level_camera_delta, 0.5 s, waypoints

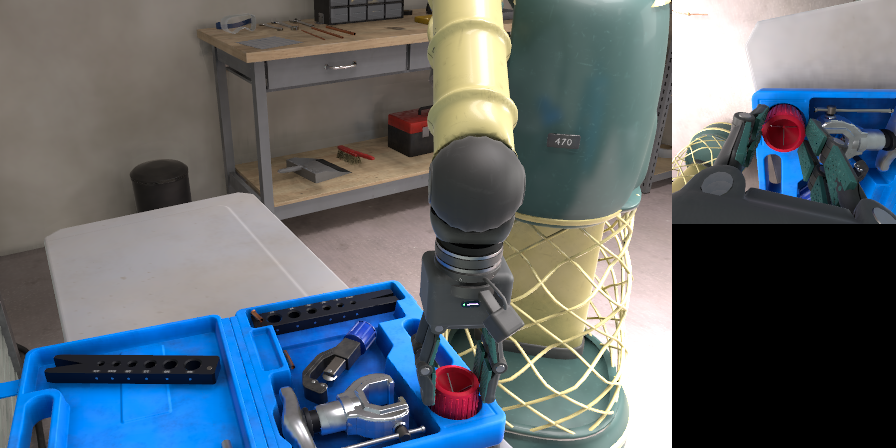R 122 448 533, 0 100 5, -100 0 -3, 51. Camera 518, -1 44 90, 100 2 0

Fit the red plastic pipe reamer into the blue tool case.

R499512501500500500490
